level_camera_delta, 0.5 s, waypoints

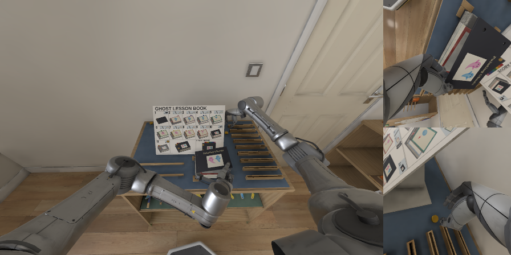R 252 571 673, 0 100 0, -70 0 71, 32, tips 15 26 134, 25 75 135, 6 74 136, -11 76 131. L 179 559 343, 49 -2 87, -11 -99 4, 0, tips 17 -43 134, 26 -58 136, 7 -57 135, -12 -47 60. Base. Head -12 41. Camera 1465, 0 67 75, 100 0 0

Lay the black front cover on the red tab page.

R500500500500500500501t500500500i500500500m500500500r500499500 L500509500500500501501t498482493i497513495m500505498r500500500 B500500500
